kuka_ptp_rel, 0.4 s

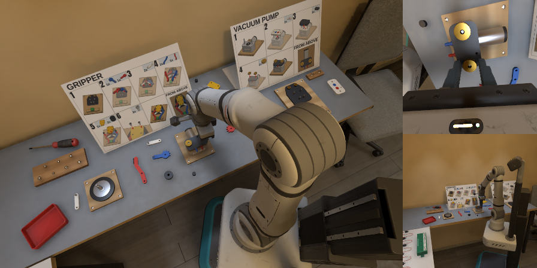R joints 52 3 132 0 45 -80, 271 -273 891, 0 0 -100, 46 -89 0, 32. Torso joints 380. Base. Camera 196 114 1651, 10 -46 -88, -99 -14 -3

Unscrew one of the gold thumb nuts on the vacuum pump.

PTP_REL {A1 -0.02, A2 -0.11, A3 -0.03, A4 -0.26, A5 0.04, A6 48.55}
